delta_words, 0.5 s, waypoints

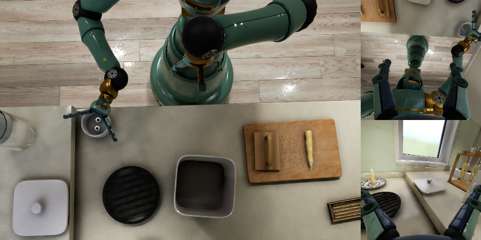R -240 932 120, -40 -10 -91, -89 -18 41, 83, tips 0 -73 79, 0 73 80. L 41 700 224, 0 100 0, -100 0 -3, 83, tips 0 50 96, 0 -49 97. Camera 1125, 1 99 16, 100 -1 0

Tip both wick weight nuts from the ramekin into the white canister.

R left 9 down 74 away 51 tipaway 14 cw 24 tipright 23t500500500i500500500 L right 0
